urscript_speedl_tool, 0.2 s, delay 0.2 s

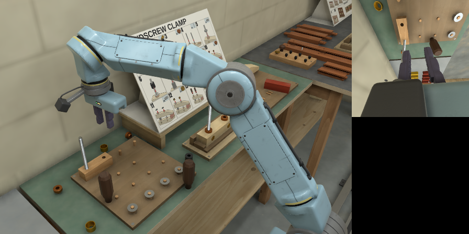R -191 474 671, 1 100 0, 83 -1 -55, 24. Base. Camera 665, 0 57 82, 100 0 0

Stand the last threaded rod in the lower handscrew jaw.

speedl(in_tool([-0.068, -0.098, 0.050, -0.02, 0.00, -0.87]), a=5)
rq_move(169)
set_base([0.000, 0.000, 0.00])
